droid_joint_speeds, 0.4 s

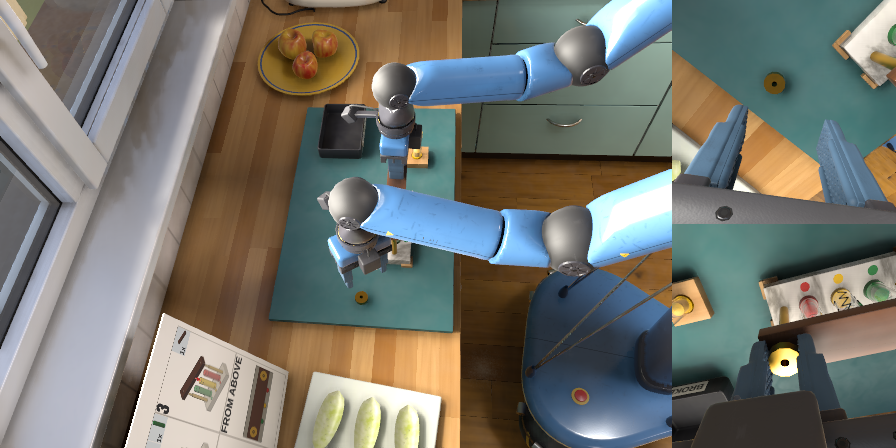R joints -24 41 58 0 -99 -162, 617 18 140, 0 0 -100, -9 100 0, 23. L joints 4 34 70 0 -104 126, 630 253 134, 0 0 -100, -76 -64 0, 56. Torso joints 844. Camera 456 696 1066, 23 -48 -85, -96 -26 -11

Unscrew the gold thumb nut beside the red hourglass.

[0.00, -0.01, 0.02, 0.00, -0.01, -0.15, 1.00, 0.00, 0.00, 0.01, 0.00, 0.00, 0.00, 0.40, 0.000]
